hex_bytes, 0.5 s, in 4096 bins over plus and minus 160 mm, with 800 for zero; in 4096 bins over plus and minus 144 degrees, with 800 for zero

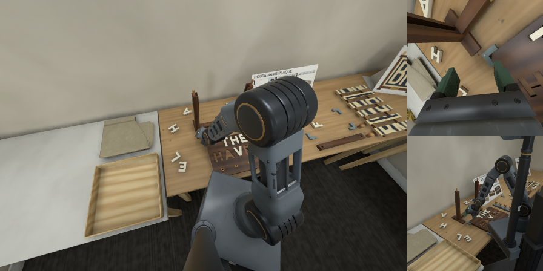R 1 647 367, -23 86 45, 88 38 -27, 70. Base. Head 17 60. Camera 1497, 0 87 50, 100 0 0

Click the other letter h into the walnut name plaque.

81F338A9F80B7BB68F411800800800800800
